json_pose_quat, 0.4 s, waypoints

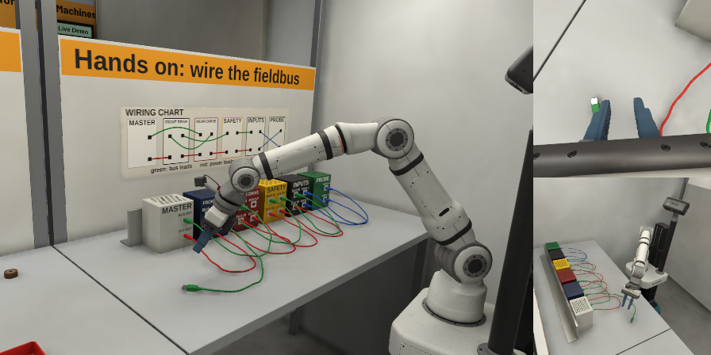R 591 466 101, 42 21 -88, 46 -89 1, 30. Base. Camera -142 1169 510, 59 -78 -21, -79 -61 6
{"arm": {"position": [0.591, 0.466, 0.101], "rotation": [0.054, -0.942, -0.232, -0.239], "gripper": 0.030}, "base": [0.000, 0.000, 0.000]}

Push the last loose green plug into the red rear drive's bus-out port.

{"arm": {"position": [0.561, 0.508, 0.053], "rotation": [0.070, -0.925, -0.293, -0.233]}}
